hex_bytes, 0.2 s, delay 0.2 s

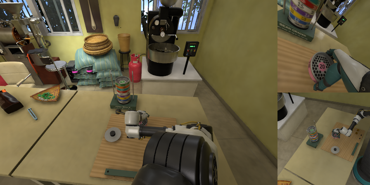R 5 664 503, 4 100 6, 43 -7 90, 96, tips 15 -11 122, 21 114 119, 4 110 124, -12 106 122, -28 104 101. Base. Head -62 38. Camera 748, 0 62 78, 100 0 0

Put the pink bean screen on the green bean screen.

7D78107FE80680E801080800800800800800800800800800800800800800800800808801800800800
